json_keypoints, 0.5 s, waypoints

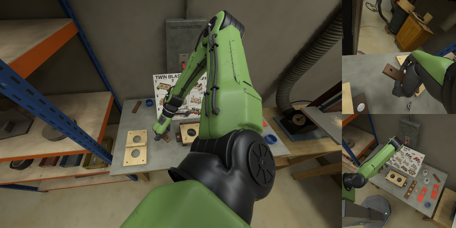R 330 -253 82, 0 2 -100, 3 100 2, 14, tips 17 26 107, 17 66 108, 7 44 63, -10 42 57. Base. Head -49 52. Camera 100 -57 654, 41 -47 -78, -75 -66 0
{"arm": {"points": [329.9, -254.9, 202.3, 329.7, -270.2, 82.1, 330.7, -235.9, 82.6], "thumb": [17.2, 25.8, 106.8], "index": [17.3, 66.0, 108.2], "middle": [6.5, 44.3, 63.0], "ring": [-10.1, 42.3, 56.5]}, "base": [0.0, 0.0, 0.000], "head": [-0.849, 0.900]}

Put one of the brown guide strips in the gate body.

{"arm": {"points": [327.6, -256.1, 227.7, 328.0, -265.2, 107.6, 328.7, -245.2, 107.8], "thumb": [17.0, 29.0, 105.3], "index": [18.4, 59.7, 105.9], "middle": [6.5, 44.3, 62.9], "ring": [-10.0, 42.3, 56.5]}}
